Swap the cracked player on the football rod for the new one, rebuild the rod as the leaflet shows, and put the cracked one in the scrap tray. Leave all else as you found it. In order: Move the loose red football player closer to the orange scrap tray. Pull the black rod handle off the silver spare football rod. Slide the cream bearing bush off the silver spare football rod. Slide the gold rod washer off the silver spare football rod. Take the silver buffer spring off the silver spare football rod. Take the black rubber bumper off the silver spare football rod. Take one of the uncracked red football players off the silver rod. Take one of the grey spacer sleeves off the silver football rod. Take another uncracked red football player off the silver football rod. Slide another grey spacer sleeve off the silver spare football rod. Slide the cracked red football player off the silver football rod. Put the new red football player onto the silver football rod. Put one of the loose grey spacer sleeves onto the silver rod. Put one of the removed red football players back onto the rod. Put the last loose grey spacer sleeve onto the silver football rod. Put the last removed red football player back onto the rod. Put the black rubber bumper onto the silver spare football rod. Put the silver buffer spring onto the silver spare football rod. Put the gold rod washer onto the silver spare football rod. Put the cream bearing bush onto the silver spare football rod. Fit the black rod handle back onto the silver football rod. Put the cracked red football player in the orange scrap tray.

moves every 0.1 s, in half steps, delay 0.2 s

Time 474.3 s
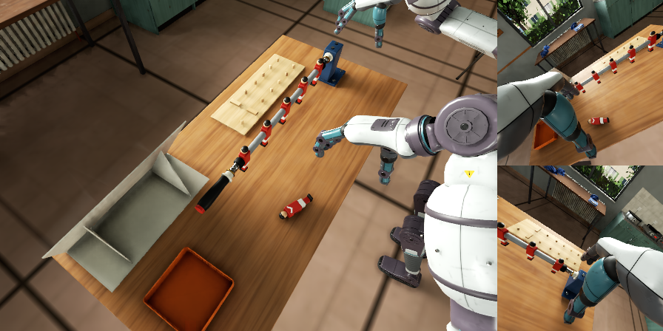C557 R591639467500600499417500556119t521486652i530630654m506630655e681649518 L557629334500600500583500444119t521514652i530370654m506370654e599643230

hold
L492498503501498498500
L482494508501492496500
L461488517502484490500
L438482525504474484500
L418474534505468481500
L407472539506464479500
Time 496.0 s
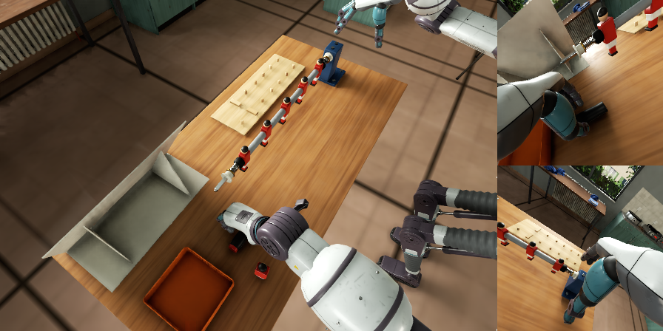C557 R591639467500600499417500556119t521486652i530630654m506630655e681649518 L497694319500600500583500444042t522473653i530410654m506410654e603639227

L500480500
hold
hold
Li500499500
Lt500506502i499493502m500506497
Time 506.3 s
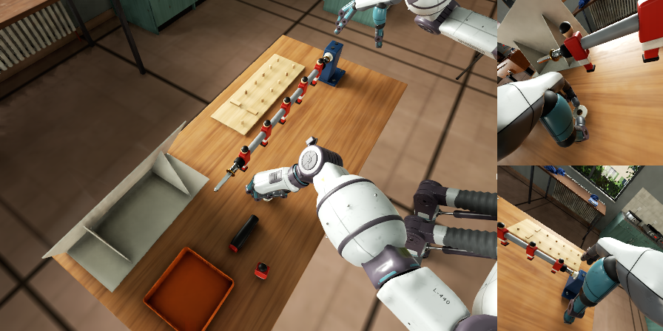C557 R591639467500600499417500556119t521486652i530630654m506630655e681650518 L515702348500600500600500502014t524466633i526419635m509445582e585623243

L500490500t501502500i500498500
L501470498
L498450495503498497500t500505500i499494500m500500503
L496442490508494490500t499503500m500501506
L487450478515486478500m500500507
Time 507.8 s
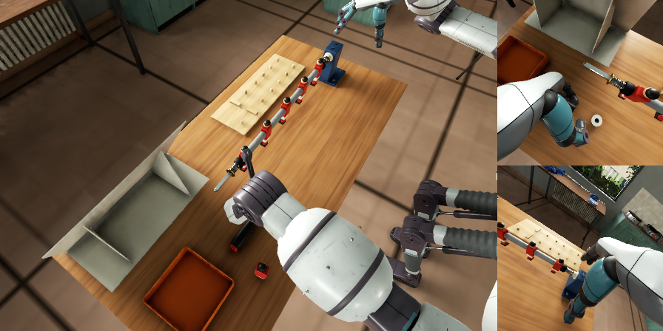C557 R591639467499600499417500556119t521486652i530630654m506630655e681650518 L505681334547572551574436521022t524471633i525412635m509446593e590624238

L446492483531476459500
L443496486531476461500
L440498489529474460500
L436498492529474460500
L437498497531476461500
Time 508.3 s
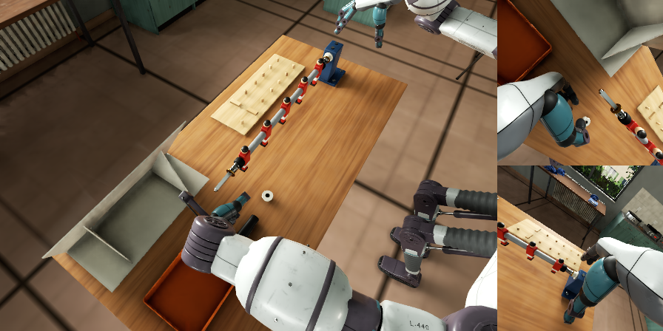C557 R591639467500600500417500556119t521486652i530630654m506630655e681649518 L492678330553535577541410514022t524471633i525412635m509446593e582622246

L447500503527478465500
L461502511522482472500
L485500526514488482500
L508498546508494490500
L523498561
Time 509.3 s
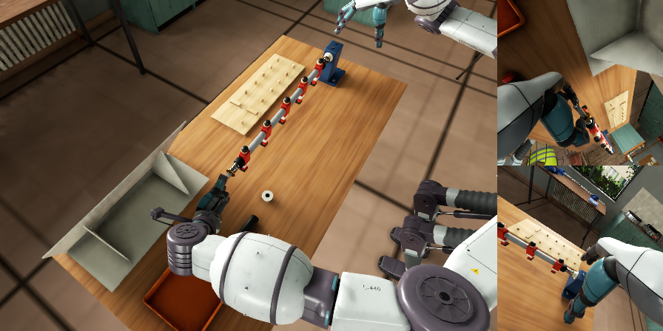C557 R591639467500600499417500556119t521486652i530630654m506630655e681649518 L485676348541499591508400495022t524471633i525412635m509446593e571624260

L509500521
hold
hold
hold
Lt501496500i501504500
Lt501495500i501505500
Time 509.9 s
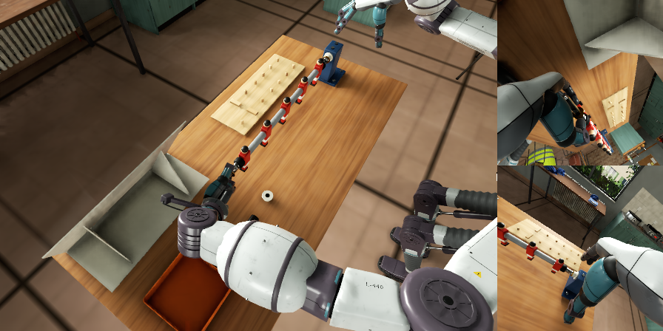C557 R591639467500600499417500556119t521486652i530630654m506630655e681650518 L488676355541499591508400495022t524471633i525412635m509446593e572624259

Li500505500
Lt500498500i500505500
Lt500499500i501505500
Lt500498500i501505500
Lt500497500i501505500
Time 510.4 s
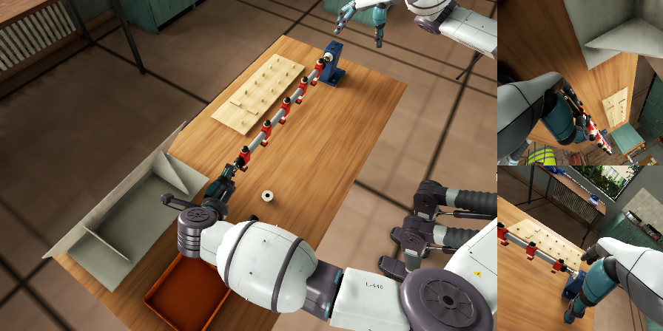C557 R591639467500600499417500556119t521486652i530630654m506630655e681650518 L488676355541499591508400495014t524466633i526419636m509446593e572624259

Lt500499500i500501500
Lt500500499i500502499
Lt500498498i500503498m500500497
Lm500501496
Lt500497499m500500496
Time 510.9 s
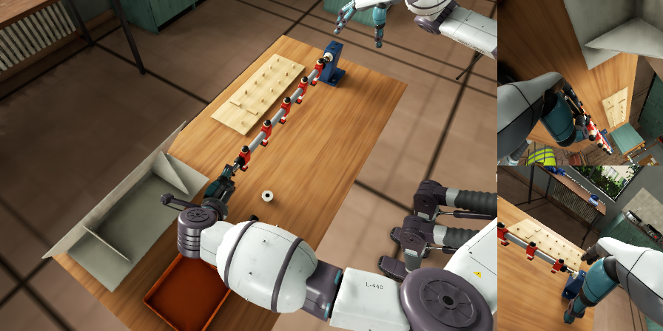C557 R591639467500600499417500556119t521486652i530630654m506630655e681650518 L488676355541499591508400495011t524465633i526423635m509446592e572624259

Lm500500496
Lm500500496
Lm500500496
L498500495
L494500489
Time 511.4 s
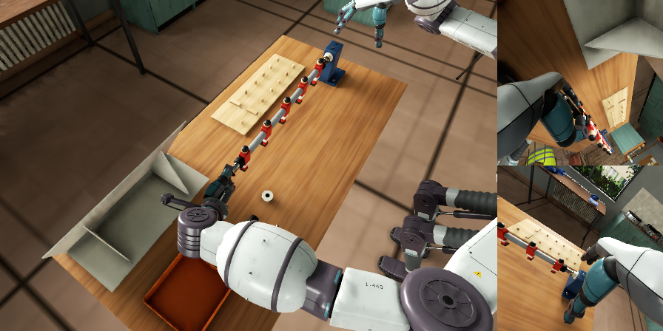C557 R591639467500600499417500556119t521486652i530630654m506630655e681650518 L488676355541499591508400495010t525465633i526422635m509446586e572624259

L485500477
L473500459
L466500446
L462500440
L462500440i500504499m500499499
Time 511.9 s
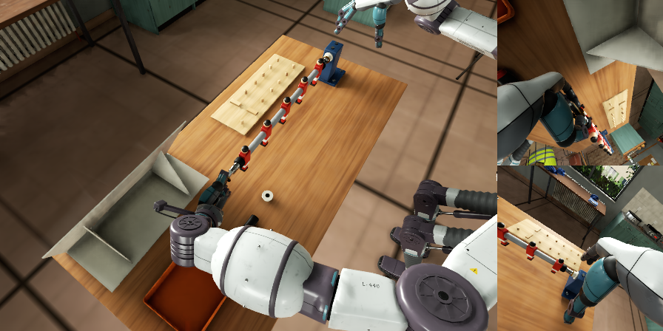C557 R591639467500600499417500556119t521486652i530630654m506630655e681650518 L484676349541499591508400495010t525465633i526422635m509446584e571624260

L462500440i501504499m500499498
L468502444499502502500e488522525
L479502455495504507500e492516516
L501506470488508515500e506498490
L526504489481514527500e526482456
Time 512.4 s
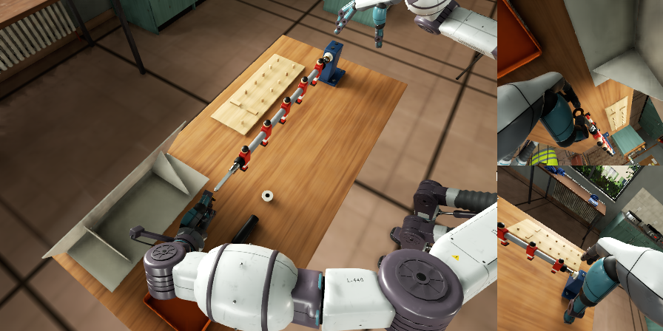C557 R591639467500600500417500556119t521486652i530630654m506630655e681650518 L474676333542501591509400497010t525465633i527423636m509445582e567628267

L548508498475520535500e541474434
L559510504471524540500e548478427
L562512505469524541500e553482431
L564516506466524542500
L564512506468524543500
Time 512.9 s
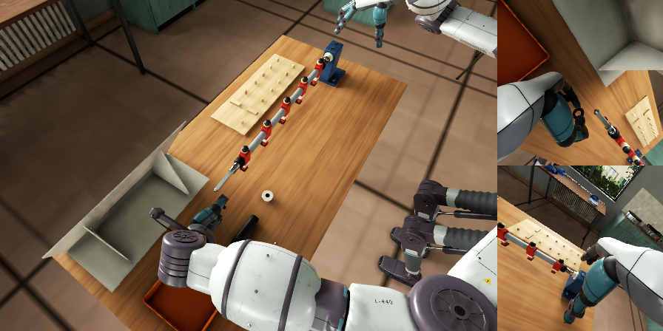C557 R591639467499600499417500556119t521486652i530630654m506630655e681649518 L484679331551529581536407511010t525465633i527423636m509445582e574623257

L566514507469524541500m500500501
L568514508469524541500
L568516508469526541500
L568516508469526541500
L568518508469524541500m500500499
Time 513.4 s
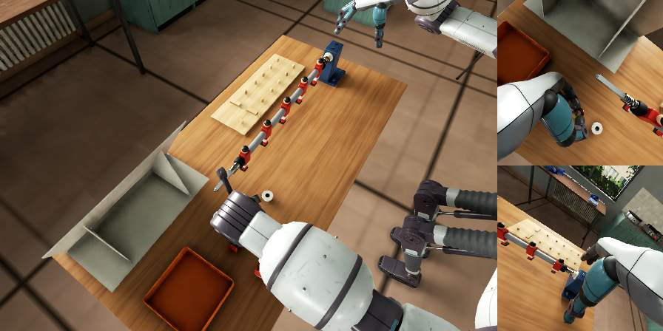C557 R591639467500600499417500556119t521486652i530630654m506630655e681649518 L501685332547568556571433522010t525464633i527423636m509445583e587624240

L568518508469524541500
L570520508469526541500m500501500
L570520508469526541500m500500501
L571520506469526541500m500500502
L566522507472522538500
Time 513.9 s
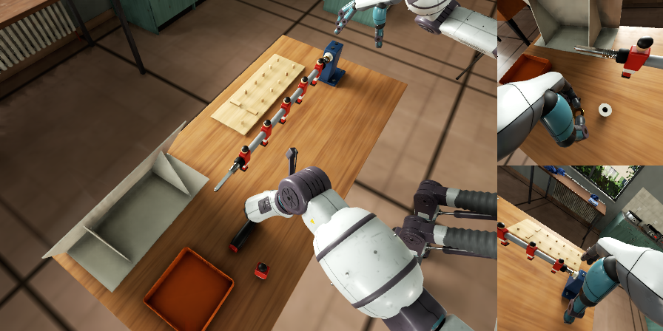C557 R591639467500600499417500556119t521486652i530630654m506630655e681649518 L518690332525594524594471517010t525465633i527423636m509445582e598631231

L558526506476520534500
L543536504482516525500
L525546503488510515500
L510550502493504506500m500500499
L502542501
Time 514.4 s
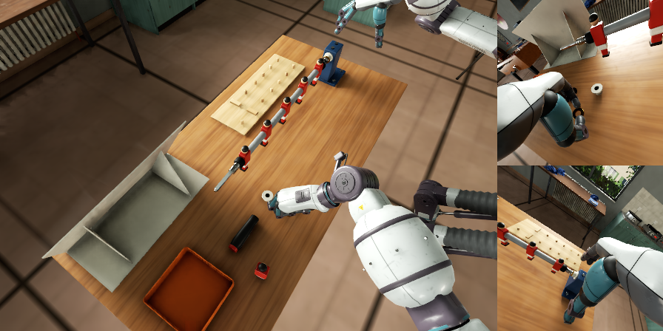C557 R591639467500600499417500556119t521486652i530630654m506630655e681649518 L531697333497600502600502503010t525465633i527423636m509445584e605637226

L500528500
hold
L500502500
hold
hold
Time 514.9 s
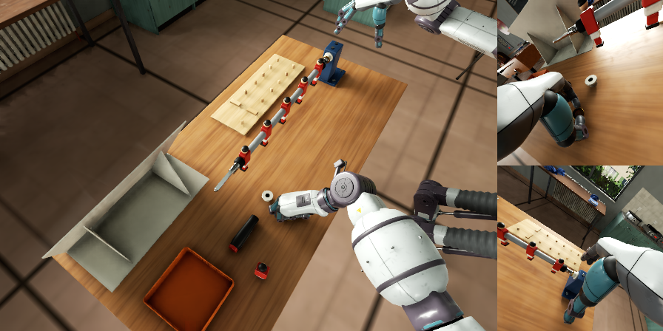C557 R591639467500600499417500556119t521486652i530630654m506630655e681649518 L532705333496600500600504502010t525465633i527423636m509445583e604637226

L500502500
L500508500
L500512500
L500512500
L500500500
Lm500500499
hold
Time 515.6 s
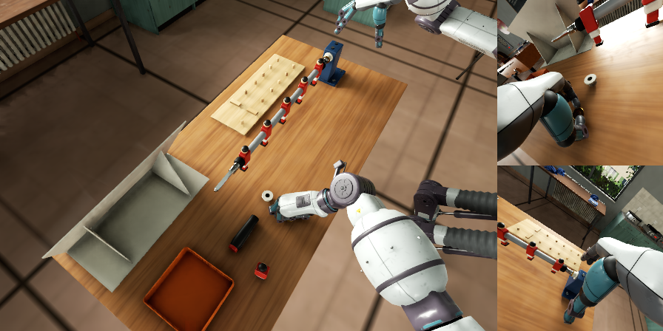C557 R591639467500600499417500556119t521486652i530630654m506630655e681649518 L532706333496600500600504502010t524464633i527423635m509445583e604637226

Li500504498m500500499
hold
hold
Lt500498499i501503499
Lt500499500i500501500
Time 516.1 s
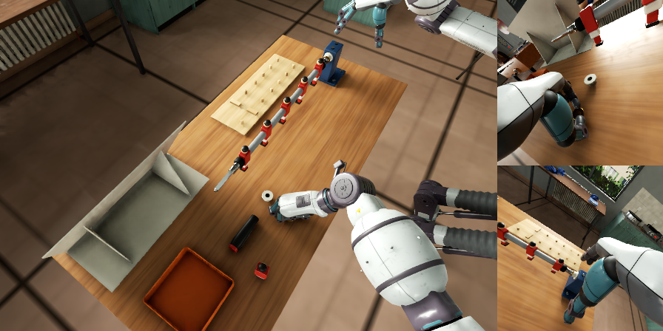C557 R591639467500600499417500556119t521486652i530630654m506630655e681649518 L532706333496600500600504502010t524464633i526423635m509445582e604637226

Lt500501500i500499500
hold
Lt500501500i500499500
Lt500502500i500498500
Lt500504500i499496500
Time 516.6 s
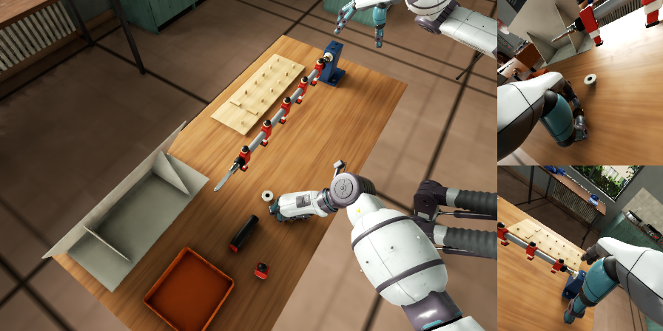C557 R591639467500600499417500556119t521486652i530630654m506630655e681649518 L532706333496600500600504502011t524465633i526422635m509445582e604637226

Lt500506501i499493500m500500503
Lm500501507
Lt500503500m500500507
L501500498m500500506
L501488498m500500504
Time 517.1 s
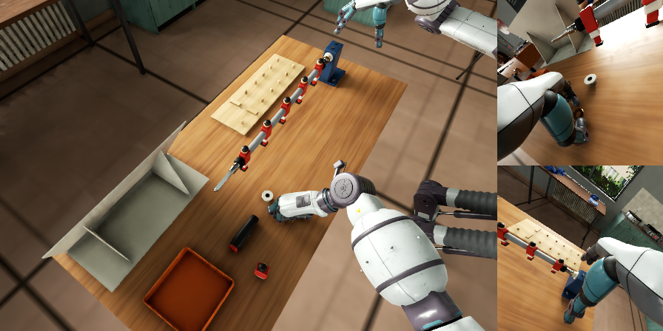C557 R591639467500600499417500556119t521486652i530630654m506630655e681649518 L532706333496600500600504502019t524470633i525416635m509446585e604637226

L500470500m500500503
L493446506500504500500t500498500
L482428512500508500500t500497500
L461418523501516498500
L439416534499526497500
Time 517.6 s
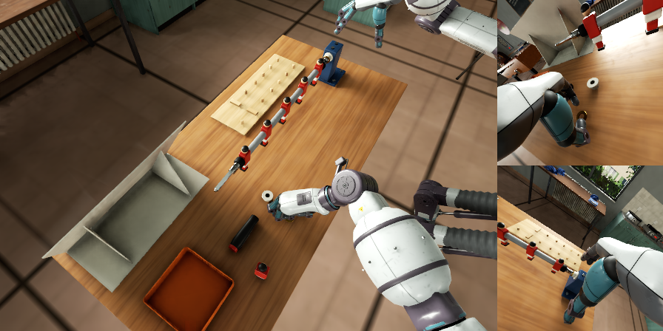C557 R591639467500600499417500556119t521486652i530630654m506630655e681649518 L531700333496600500600504501021t524471633i525415635m509446592e604637226

L420416544499532497500
L411414551501536498500
L403420554501540498500
L401428555501542498500
L404442552500538500500e447446557
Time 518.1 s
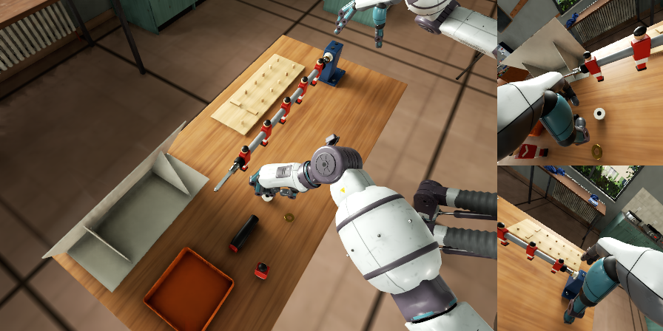C557 R591639467500600500417500556119t521486652i530630654m506630655e681649518 L515679342498600500598502478018t524469633i525415635m509446592e595628233

L414458548502534501500e452460556
L431482537502526501500
L451500526502520501500
L473528513502512501500
L487548506
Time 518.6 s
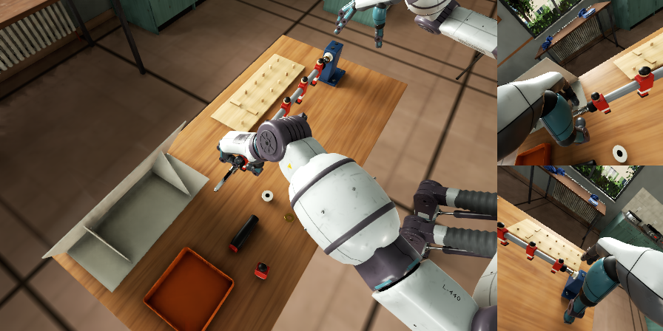C557 R591639467500600500417500556119t521486652i530630654m506630655e681649518 L493666355500600500586500449018t524469633i525415635m509446593e582615247

L496552500
L498542499
L500524500
L500510500500500500500
hold
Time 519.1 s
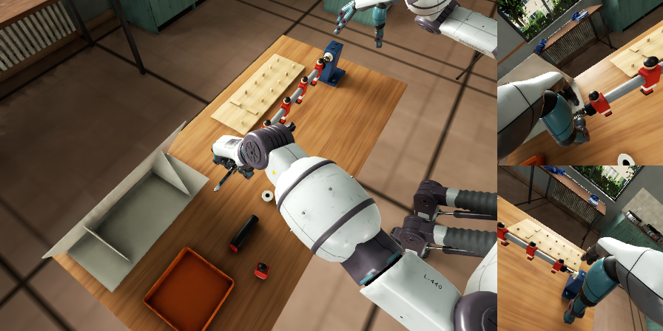C557 R591639467500600500417500556119t521486652i530630654m506630655e681649518 L489675357500600500583500444018t524469633i525415635m509446593e580615250

L501500498
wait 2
Lt500498500i501503500
Lt500496500i501505500
Li501505500
Lt499497500i500505500
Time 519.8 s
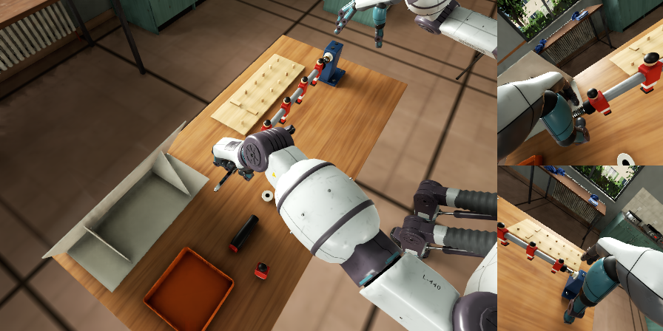C557 R591639467500600499417500556119t521486652i530630654m506630655e681649518 L489676357500600500583500444017t525468633i526416635m509446593e580616250

Li500505500
Lt500498500i500505500
Lt500497500i500505500
Lt500497500i500505500
Lt500497500i500501500
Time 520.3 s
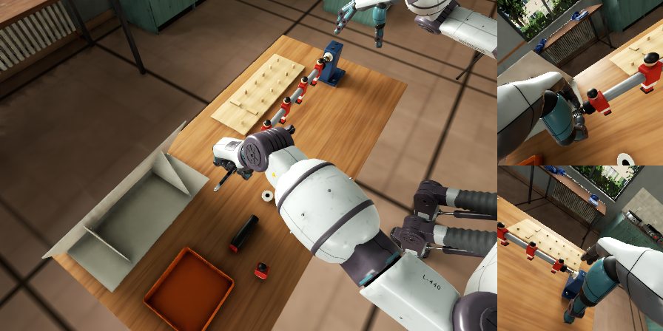C557 R591639467500600499417500556119t521486652i530630654m506630655e681649518 L489676357500600500583500444009t524464633i526424635m509446593e580616250

Lt500496500i500499499
Lt500496500
Lt500500499i500502499
Lt501498498i501506498m500500498
Lt501496497i502508497m500501496
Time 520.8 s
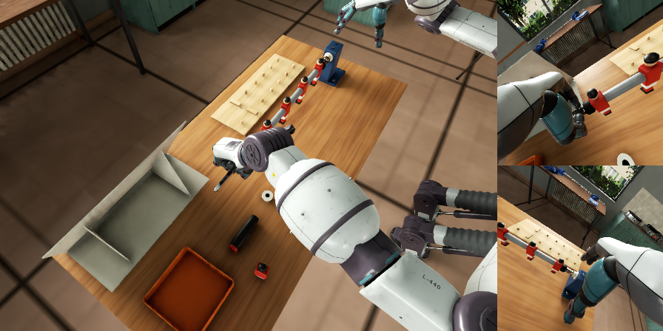C557 R591639467500600499417500556119t521486652i530630654m506630655e681649518 L489676357500600500583500444004t524459634i526425635m509446593e580616250

Lt501494498i502508497
Li501508497m500500496
Lm500500496
Lm500500496
Lm500500496
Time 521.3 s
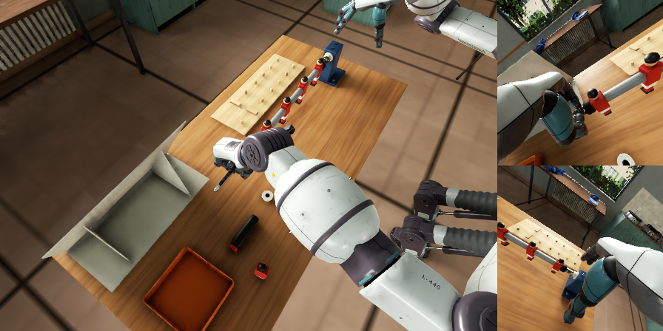C557 R591639467500600499417500556119t521486652i530630654m506630655e681649518 L489676357500600500583500444003t524460633i527426636m509446588e580615250

L498500495
L490500483t501494497m500500496
L479500466
L467500448
L459500436m500499498
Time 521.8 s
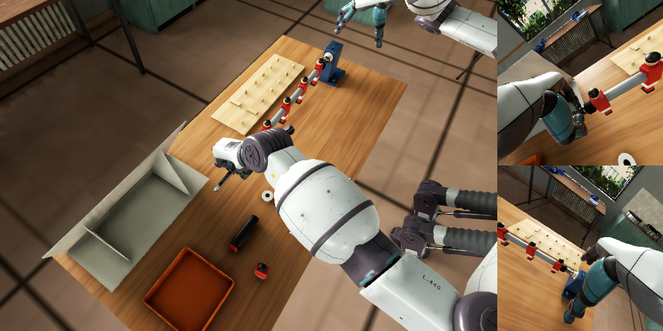C557 R591639467500600499417500556119t521486652i530630654m506630655e681649518 L488676356500600500583500444003t524460633i527426636m509446582e580616250

L454498430
L454498430
L454498430e506516490
L456498431
L463498436
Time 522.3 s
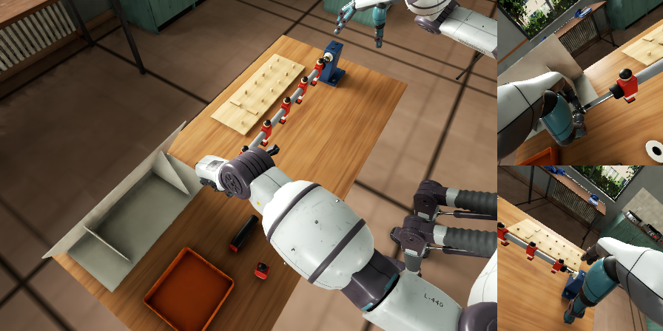C557 R591639467500600499417500556119t521486652i530630654m506630655e681649518 L478676340501600500583500444004t524460633i527426636m509445579e582617247

L481494450
L511492468
L545488485
L580482499
L607478508
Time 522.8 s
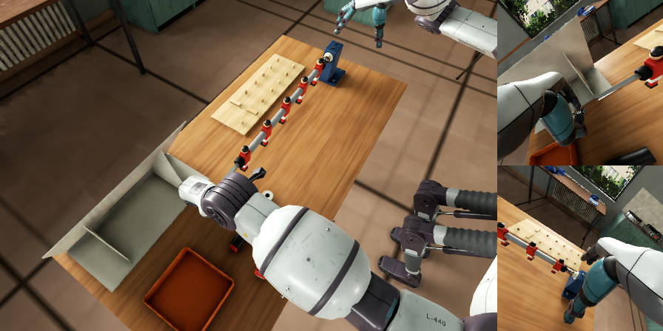C557 R591639467500600499417500556119t521486652i530630654m506630655e681649518 L472675326500600500583500444004t524460633i527427636m509445579e584620243

L622476512
L627480522
L626488535
L619498552
L608510571
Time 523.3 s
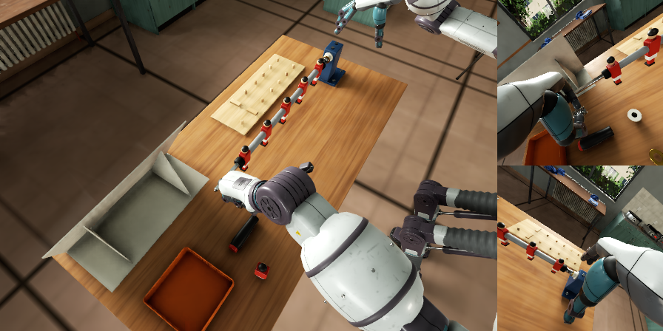C557 R591639467500600499417500556119t521486652i530630654m506630655e681649518 L498670328499600500583501444004t524460633i527427636m509445579e598630230

L589524591
L566540606
L544552608
L525560600
L513566581e447468548
